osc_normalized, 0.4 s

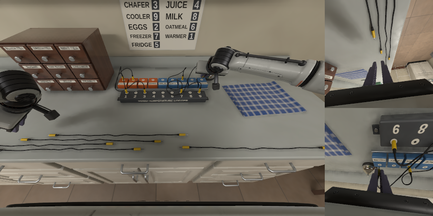R 704 -234 77, 71 -11 -70, 16 99 0, 9. L 369 534 85, -1 71 -71, -100 -1 0, 17. Base. Head 0 50. Camera 147 0 450, 64 0 -77, 0 -100 0

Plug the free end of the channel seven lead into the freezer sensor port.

[0.000, 0.001, -0.019, 0.000, 0.000, 0.000, 1.00, 0.000, 0.000, 0.000, 0.000, 0.000, 0.000, 0.74, 0.000, 0.000, 0.000, 0.000, 0.000]
